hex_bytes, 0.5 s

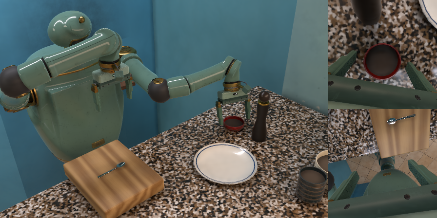R -183 615 1039, 0 100 0, -78 0 -63, 110. L 262 812 1210, 10 95 -29, -95 0 -32, 110. Camera 851, -1 53 85, 100 3 0

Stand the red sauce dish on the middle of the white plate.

8008008008008008000007F87FC8C5800800800000
